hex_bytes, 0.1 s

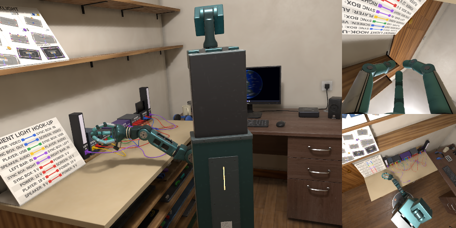R -400 393 1290, -86 -20 -47, 51 -21 -84, 21, tips 0 -18 152, 16 9 152, -16 9 152. Base. Camera 1426, -2 25 97, 100 9 0

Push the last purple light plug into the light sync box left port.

89D71477F8F39456FDDBA800800800800800800800800800800800800
